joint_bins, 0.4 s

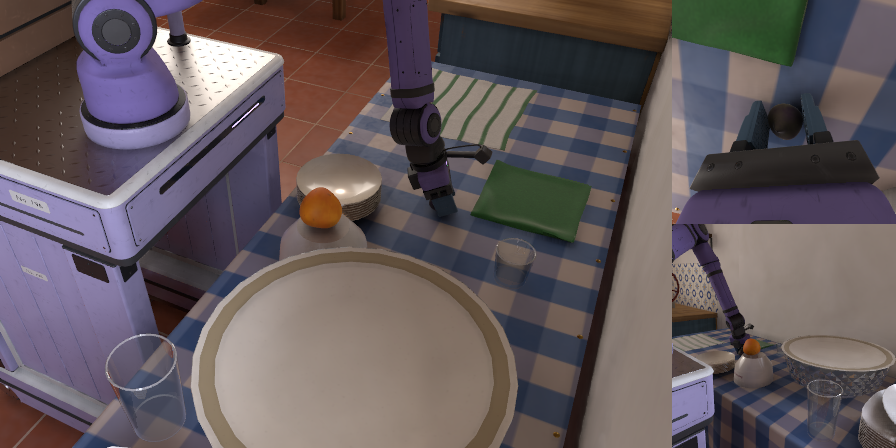R joints -43 62 -25 115 136 25 57, 767 154 24, 36 15 -92, 39 -92 0, 41. Camera 999 -835 821, -33 68 -65, 90 43 0

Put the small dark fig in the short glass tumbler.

130 122 130 130 123 124 130 104
